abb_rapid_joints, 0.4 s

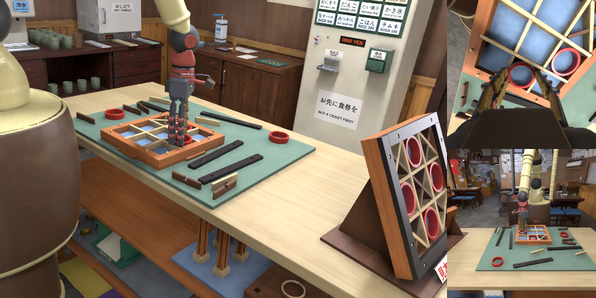R joints 18 9 49 96 1 26 -139, 477 -146 66, 0 0 -100, 86 51 0, 67. Torso joints 282. Base. Camera -249 -889 507, 71 56 -42, 65 -76 8
MoveAbsJ [18.3,8.8,49.1,95.9,0.5,26.0,-139.1], vmax, fine, tool0;
g_MoveTo 67.2;
Set_torso [282.0];
Set_base [0.0,0.0,0.0];

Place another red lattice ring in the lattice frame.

MoveAbsJ [18.3,9.1,49.2,95.8,0.5,25.8,-139.2], vmax, fine, tool0;
g_MoveTo 77.4;
